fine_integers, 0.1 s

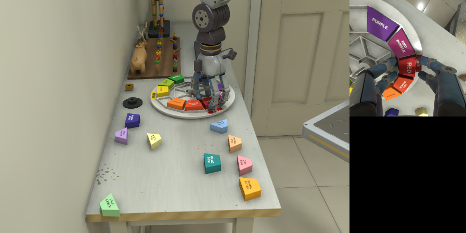R 709 112 41, 0 0 -100, -100 4 0, 47, tips 18 -32 146, 18 32 146, -18 31 146, -18 -31 146. Base. Camera 14 685 550, 71 -45 -54, -56 -83 -5
70932,11182,4091,-21706,22692,71,4726,1837,-3164,14640,1842,3162,14645,-1842,3142,14609,-1842,-3138,14614,0,0,0

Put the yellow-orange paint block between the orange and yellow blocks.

70552,11375,5871,-21407,22975,72,4756,1838,-3128,14636,1842,3153,14643,-1842,3169,14609,-1842,-3143,14612,0,-2,-1
